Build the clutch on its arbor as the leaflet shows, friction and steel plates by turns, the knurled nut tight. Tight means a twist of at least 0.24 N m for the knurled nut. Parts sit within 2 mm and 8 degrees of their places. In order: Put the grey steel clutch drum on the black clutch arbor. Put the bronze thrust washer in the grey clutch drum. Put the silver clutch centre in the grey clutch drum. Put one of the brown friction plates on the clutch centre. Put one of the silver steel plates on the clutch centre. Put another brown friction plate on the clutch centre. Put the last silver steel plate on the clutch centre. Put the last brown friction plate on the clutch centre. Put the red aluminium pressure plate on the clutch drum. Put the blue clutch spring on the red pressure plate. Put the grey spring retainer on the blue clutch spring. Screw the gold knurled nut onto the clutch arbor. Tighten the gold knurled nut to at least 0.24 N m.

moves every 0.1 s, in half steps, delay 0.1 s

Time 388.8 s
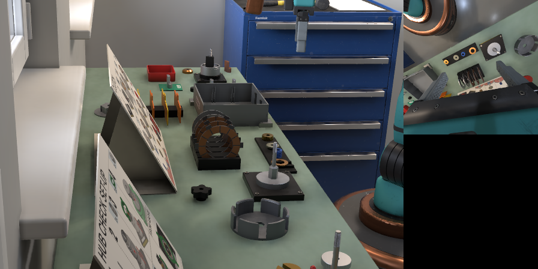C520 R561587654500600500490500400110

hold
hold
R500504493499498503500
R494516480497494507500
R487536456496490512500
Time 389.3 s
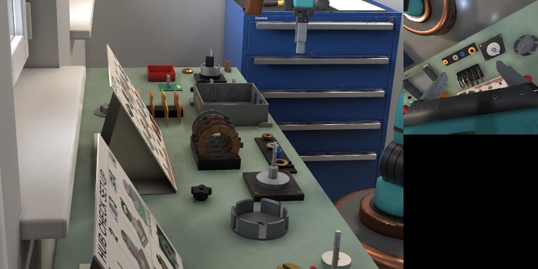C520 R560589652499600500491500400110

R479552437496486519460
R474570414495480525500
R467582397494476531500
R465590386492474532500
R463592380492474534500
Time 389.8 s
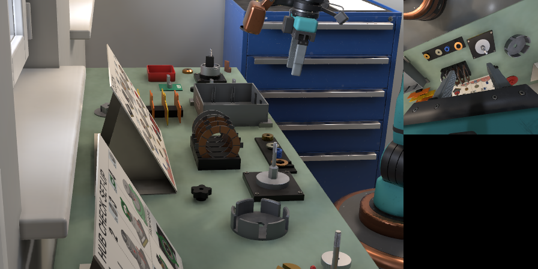C520 R554603635483598496506496400070

R463594380490474536500
R465594379490472536500
R465594379490472536500
R465592379490472536500
R464592378490472536500
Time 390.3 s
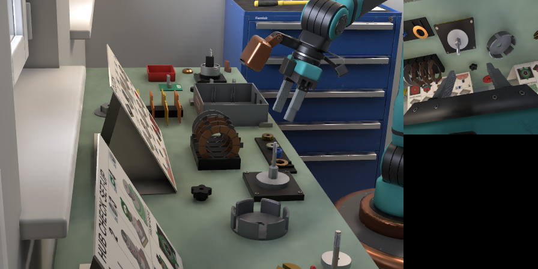C520 R546623610462591485525495403070

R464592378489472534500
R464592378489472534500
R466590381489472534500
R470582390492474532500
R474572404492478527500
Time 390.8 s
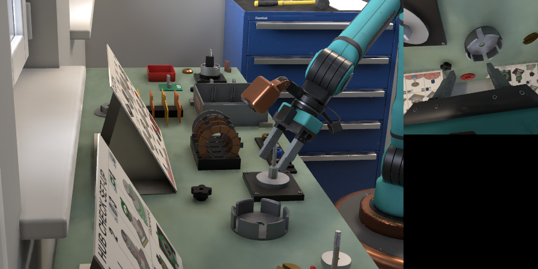C520 R539642585446579471545498410070

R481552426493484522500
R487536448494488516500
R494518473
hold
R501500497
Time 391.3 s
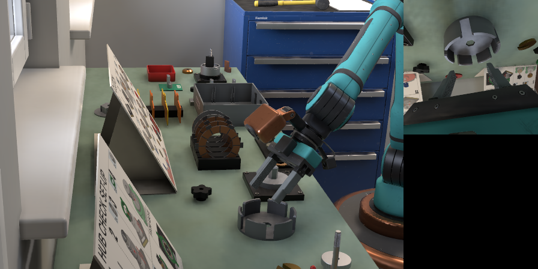C520 R536650575441572464552500415070

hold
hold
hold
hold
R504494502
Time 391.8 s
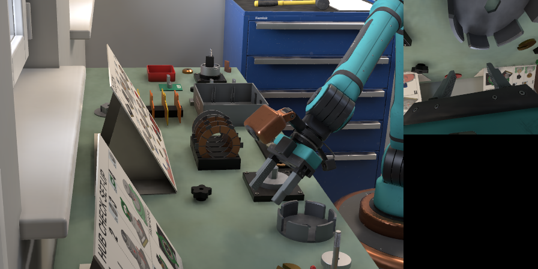C520 R536650574441572464552500415070

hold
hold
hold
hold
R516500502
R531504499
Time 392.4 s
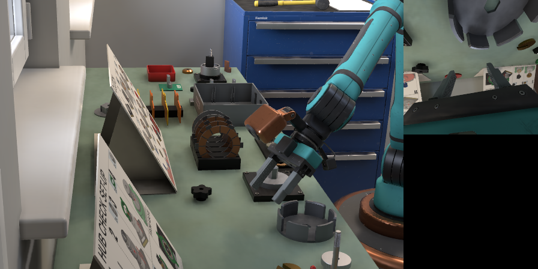C520 R536650574441572464552500415070

R551510497500498500500
R562514495
R569516495500498500500
R570516494500498500500
R570516494500496500500
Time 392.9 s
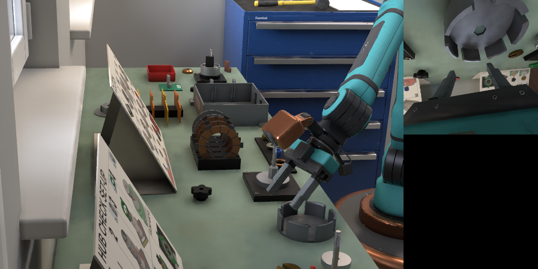C520 R548653573441572463553500415070

R568518493
R554524495
R537528494
R518532495
R507528496
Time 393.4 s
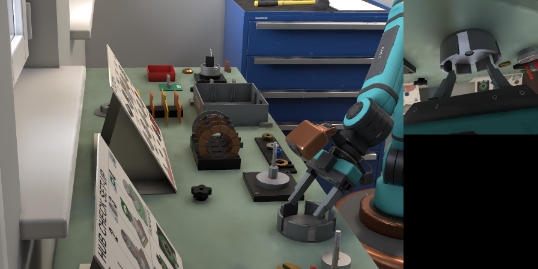C520 R558658572441572463554500416070

R501518497
R500508500500500500540
hold
hold
hold
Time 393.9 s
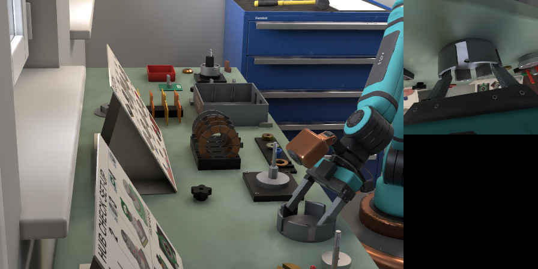C520 R558661571441572463554500416091

hold
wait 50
R501482502
R501464504
R497434521500498500500
R493406543
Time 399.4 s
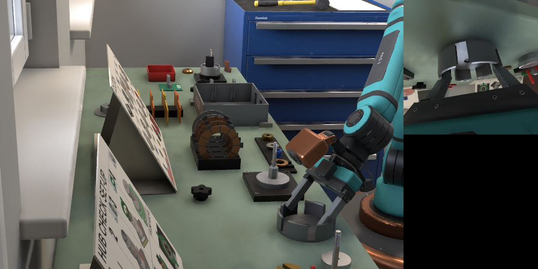C520 R557659572442572463554500416092

R484388573498496501500
R478382597498494501500
R475380610498494501500
R474384619498494501500
R469400627498494501500
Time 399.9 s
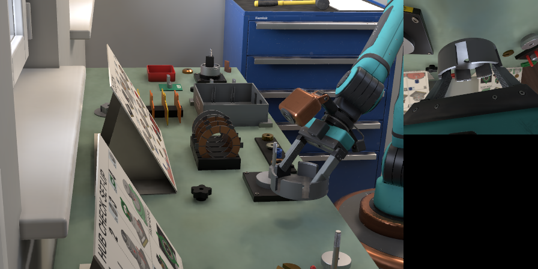C520 R553638588443572461557500418092

R468422635498494501500
R466456636499494503500
R470484628
R477500602501496502500
R486504572
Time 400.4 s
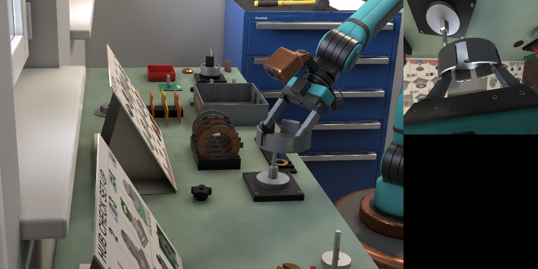C520 R546628614445572458561500420092

R493500541
hold
hold
hold
hold
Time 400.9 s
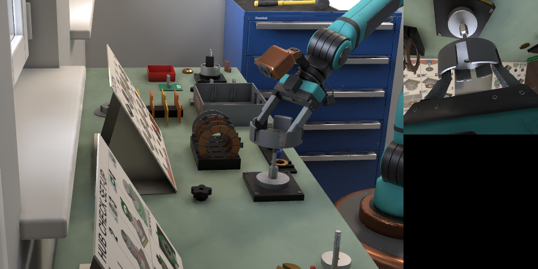C520 R545629621445572458561500421092

R502492503498500501500
hold
hold
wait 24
R504506502
R506524501
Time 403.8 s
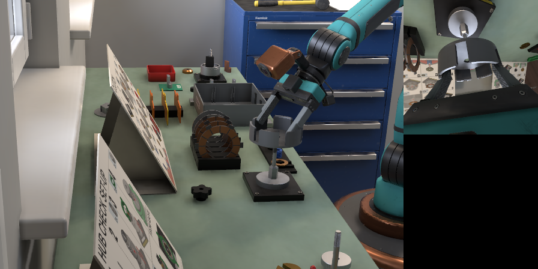C520 R544629621445572458561500421092

R504548499
R503566501
R501572502
R502568503
R504550502
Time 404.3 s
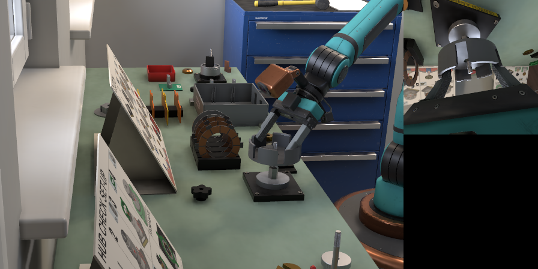C520 R544643621445572457561500421092

R505536504
R504528502
R504530502
R501534502
R504526502
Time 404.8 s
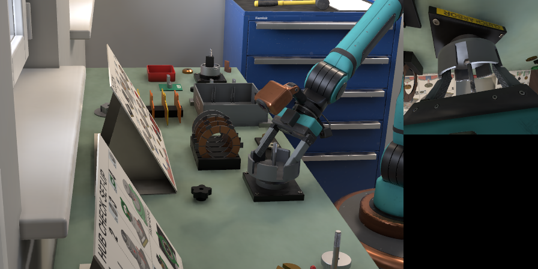C520 R545651621445572458561500421092

R504514502
R504504502
hold
hold
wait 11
R501496502500502500490
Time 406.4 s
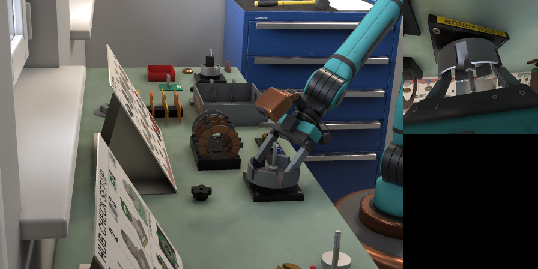C520 R545654621445572458561500421092

R501496502500502500490
R503496501500500500496
R503498501
hold
hold
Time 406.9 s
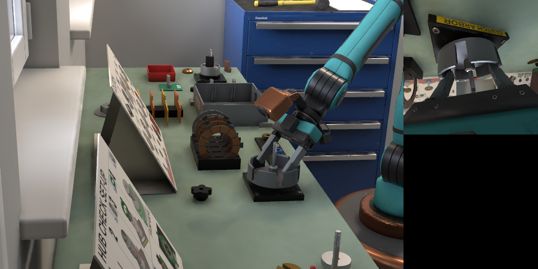C520 R545653621445572458561500421078

hold
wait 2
R501484502
R502470503
R510442508
R521426520498500501480
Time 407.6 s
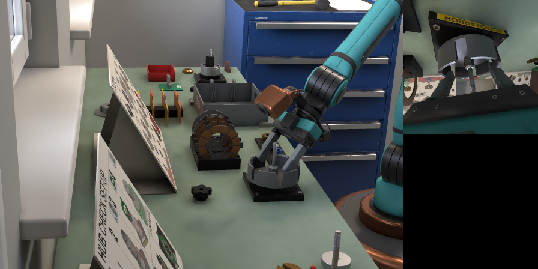C520 R545650621445572458561500421078

R536432550
R544454584498500504500
R543494614
R534524626498500504500
R524544621
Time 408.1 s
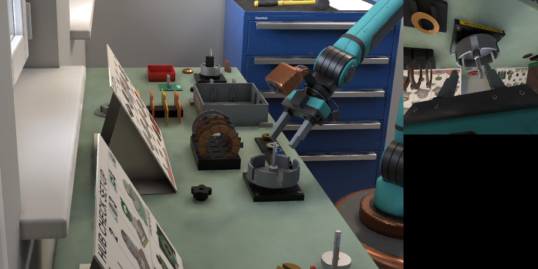C520 R552643637444570457561500421058

R519544608498498501500
R514534582
R510524558
R505512533
R503506515
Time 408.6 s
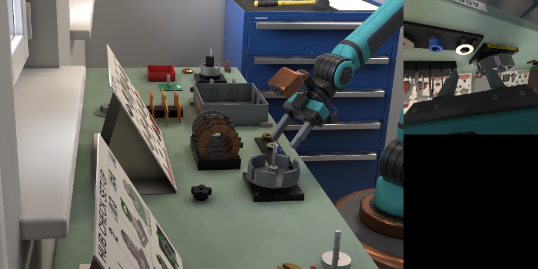C520 R554650654444570455562500422058

hold
hold
hold
R500508500
R499520498
R495534496
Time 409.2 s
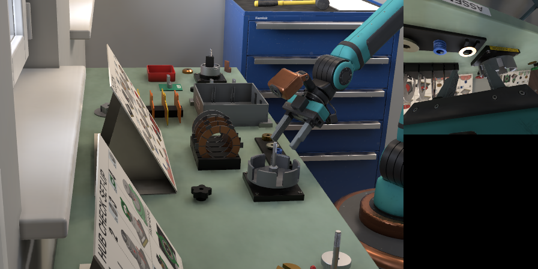C520 R554652654444570456562500422058

R491542494
R491542494
R494538494
R497530495
R498524497
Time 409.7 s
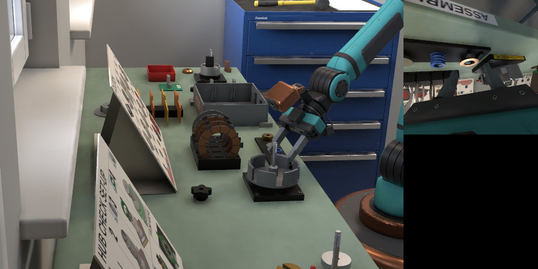C520 R553660653444570456562500422058

R498514497
R500506500
hold
hold
hold
R503498501498500501460
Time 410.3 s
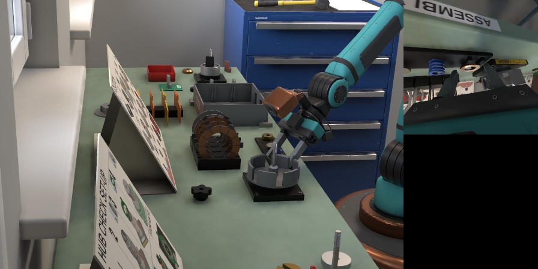C520 R552662653444570456562500422058

R502498499498500501460
R503498501498500501460
R499496503500500500490
R501496502500500500490
R501498502501500502490
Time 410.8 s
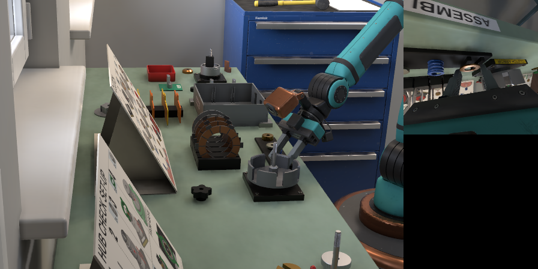C520 R552662652444569455562499422042

R501498502
hold
hold
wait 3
R502486503
R501470502
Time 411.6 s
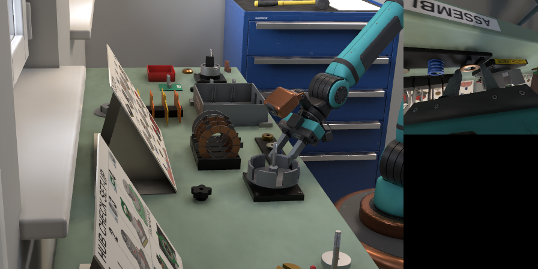C520 R552662652443569455562500422042

R498442489
R495420472500498500500
R490402446500494500500
R485392424500490500500
R480390405500488500500
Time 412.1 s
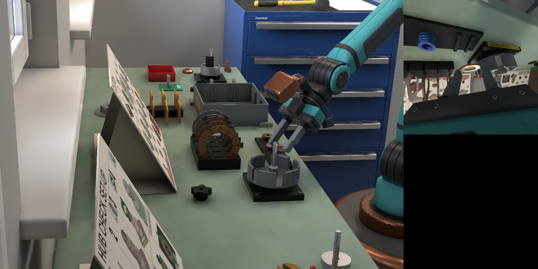C520 R550647646445570454564500423042

R476396396500488500500
R476424393497488499500
R478458399497490499500
R484488419498492501500
R490502442498494501500
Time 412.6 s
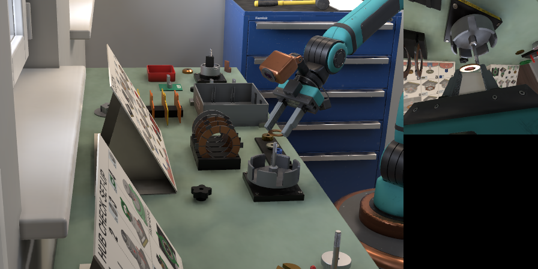C520 R546634625449570450569500428042

R496504469
hold
R501498497
hold
hold
R501510502502500499500
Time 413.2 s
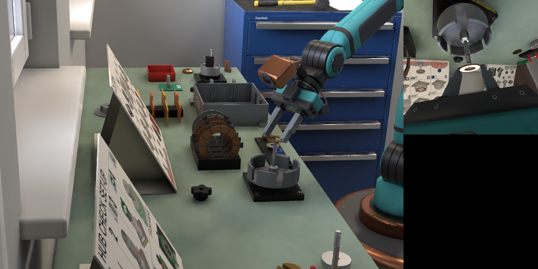C520 R545635621449569449571500429042

R504526502
R504550502
R503568501
R501576502
R501574502
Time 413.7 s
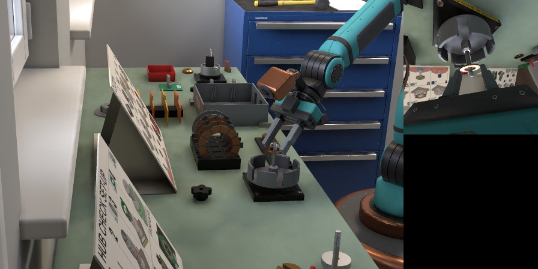C520 R545645621450570450571500429042

R502562503
R504550502
R504540502
R503530501
R501518502
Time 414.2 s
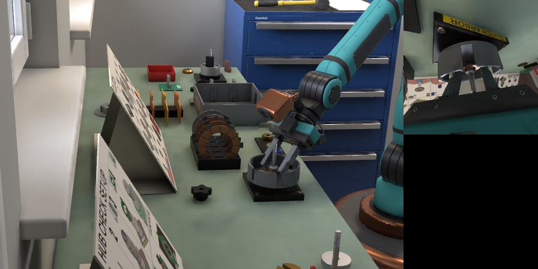C520 R545656621449570450571500429042

R501508502
hold
hold
R503498501501500502510
hold
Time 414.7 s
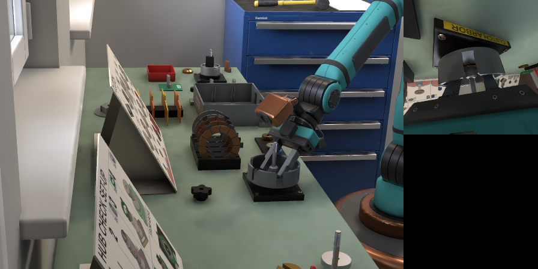C520 R545657621449570450571500429052

hold
R501498502500500500500
hold
hold
hold
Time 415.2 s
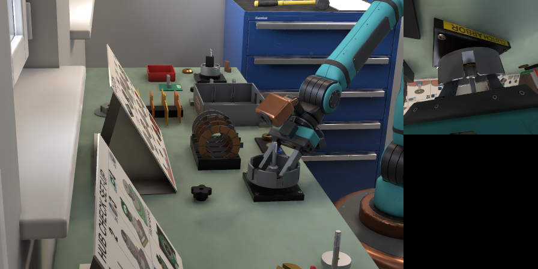C520 R545657621449570450571500429052

R503484501
R503466501
R504434502
R507408510500504500500
R520386530500512500500
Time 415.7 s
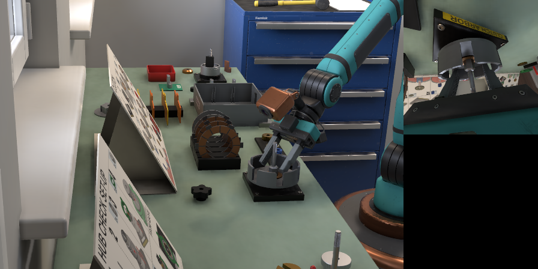C520 R545649621449570450570500429052

R528380556500522500500
R504396589498532501500
R466422614499536503527
R427456628501536502500
R406478633501534502500
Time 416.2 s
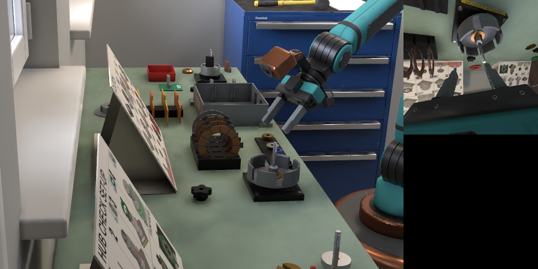C520 R543631638440570461555500417079

R397490634501534502500
R395494634501534502500
R395496634501534502500
R395496634501534502500
R395496634501534502500
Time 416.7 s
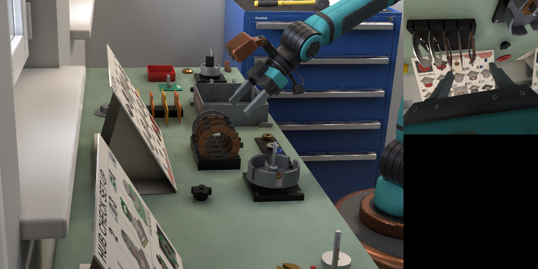C520 R521629664433570475534500406079

R393496635501534502500
R393496635501534502500
R393494635501532502500
R396496635501532502500
R396496635501534502500
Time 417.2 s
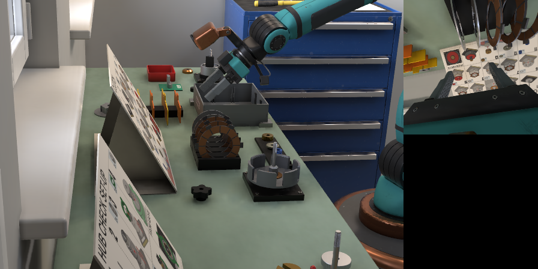C520 R499629691429569491512500401079

R395500634501534502500
R390502630501534502500
R386510625501534502500
R384514621501534502500
R381522616501534502500
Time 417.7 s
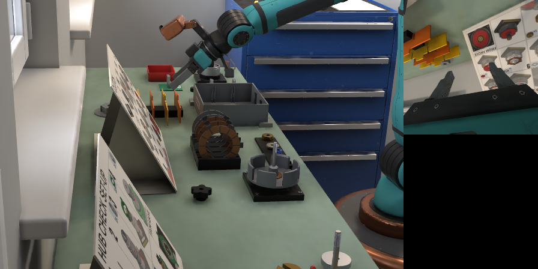C520 R477630717428569508489500401079

R377526611502534503500
R374530606502534503500
R376532605501532502500
R384538600499530498500
R397546594498524494500
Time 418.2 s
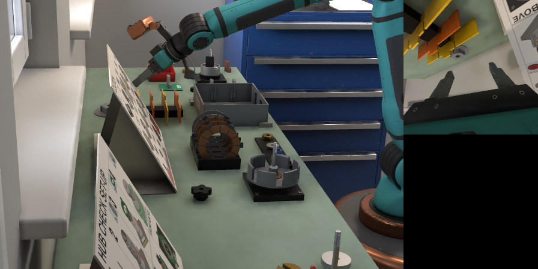C520 R451636738432569524467500406079

R416558583495518489500
R434566571494510484500
R451570560492506481500
R461566550491502480500
R472556541492500481500
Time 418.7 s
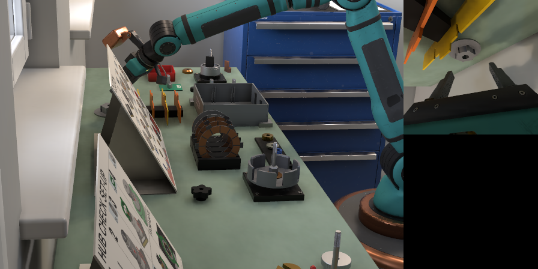C520 R437649753442577526459500409079

R480542531493500486500
R491526518496500491500
hold
hold
hold
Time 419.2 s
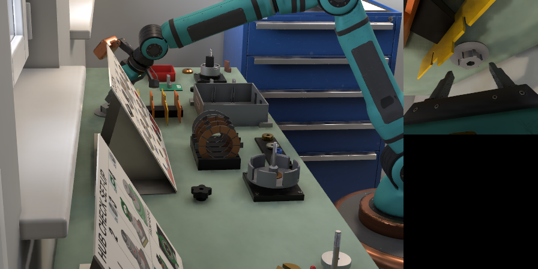C520 R435655756448582524459500409079

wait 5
R494510502
R486522507
R478534510
R476536511
R478532510
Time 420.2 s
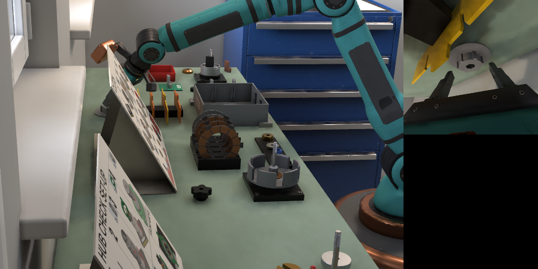C520 R432660758448582524459500409079

R482526509
R490516507
hold
hold
hold
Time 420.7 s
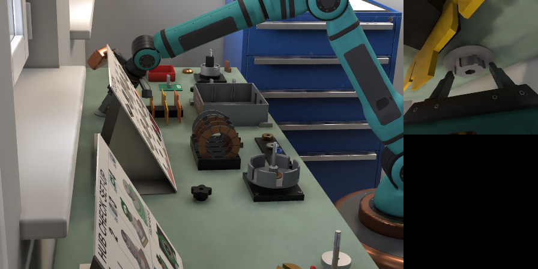C520 R429664759448582524459500409079

R501498502500500500460
R501496502500500500460
R502496499500500500460
R502496499500500500490
R502496499500500500490
R503496501500500500490
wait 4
R504484495502500506500
R508468490505500511500
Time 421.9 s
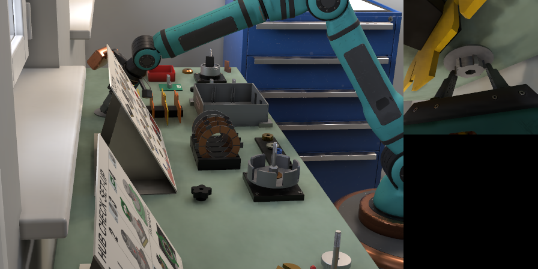C520 R429664759448582524459500409065

R514444478508500519500
R521422467510500522500
R526408449510500522500
R527406436510500522500
R533406427509498520500
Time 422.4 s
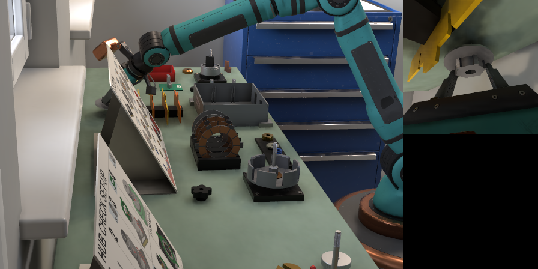C520 R432652753438573528459500409065

R541408422508494519500
R570418422506484513500
R597428423506472506500
R626440425504462499500
R638446426504456495500
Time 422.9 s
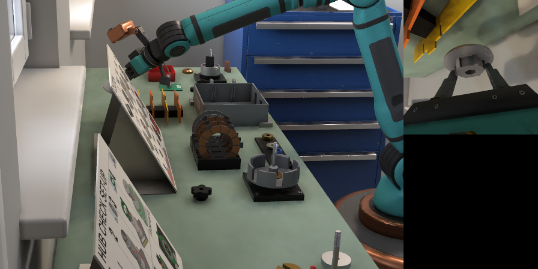C520 R445636737429566525468502405065

R646452426503454493500
R645456422502454492500
R641460412502452492500
R633466401502452492500
R622476384502452492500
